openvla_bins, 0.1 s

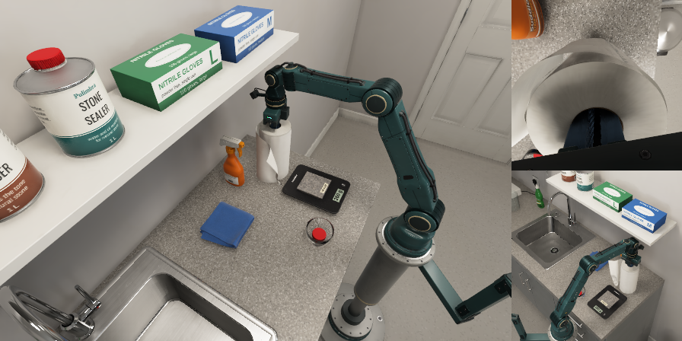R 70 -134 983, 4 69 73, 38 -68 62, 9. Camera 819, -4 -69 -73

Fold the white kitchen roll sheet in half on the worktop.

128 128 128 128 128 128 60
